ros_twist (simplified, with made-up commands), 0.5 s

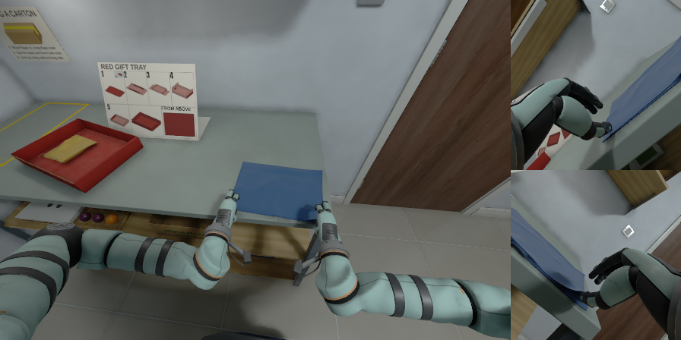R 482 -114 814, 70 0 -72, 72 0 70, 25, tips 13 20 105, 17 58 106, 3 58 106. L 490 128 815, 70 0 -72, -72 0 -70, 25, tips 13 -20 104, 18 -58 105, 4 -58 105. Base. Head 8 36. Camera 178 12 1312, 67 11 -73, 14 -99 -3

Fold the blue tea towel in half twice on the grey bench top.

right_twist: {linear: {x: -0.052, y: -0.001, z: 0.011}, angular: {x: 0.00, y: 0.00, z: 0.00}}
right_gripper: {position: 0.025}
right_thumb: {thumb_x: 0.000, thumb_y: 0.000, thumb_z: 0.000}
right_index: {index_x: 0.000, index_y: 0.000, index_z: 0.000}
right_middle: {middle_x: 0.000, middle_y: 0.000, middle_z: 0.000}
left_twist: {linear: {x: -0.051, y: -0.001, z: 0.010}, angular: {x: 0.00, y: 0.00, z: 0.00}}
left_gripper: {position: 0.025}
left_thumb: {thumb_x: 0.000, thumb_y: 0.000, thumb_z: 0.000}
left_index: {index_x: 0.000, index_y: 0.000, index_z: 0.000}
left_middle: {middle_x: 0.000, middle_y: 0.000, middle_z: 0.000}
cmd_vel: {linear: {x: 0.000, y: 0.000}, angular: {z: 0.000}}
head: {pan: 0.00, tilt: 0.00}
